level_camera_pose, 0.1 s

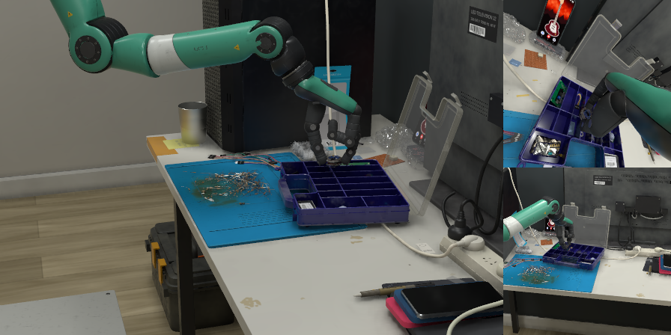R 157 549 1582, -1 99 -12, 100 0 -7, 13, tips 21 35 153, 23 83 155, 9 55 79. Camera 633, 0 34 94, 100 1 0
R539637645499599488600500493013t500500500i500500500m500500500

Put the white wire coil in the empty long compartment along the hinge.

R548637653500599490600500504000t501509498i501491498
